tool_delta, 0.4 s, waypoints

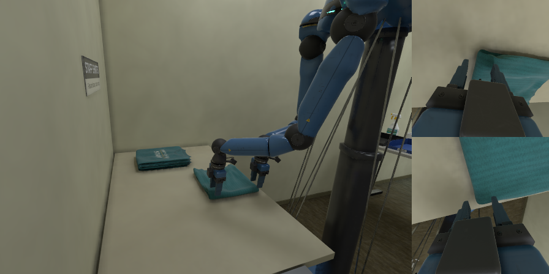R 273 508 984, -5 99 13, -34 -14 93, 50. L 59 509 906, -5 99 13, -33 -14 93, 54. Base. Camera 571, 1 27 96, 100 -3 0

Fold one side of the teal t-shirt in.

R502496530500500500504 L501498530500500500501 B500500500
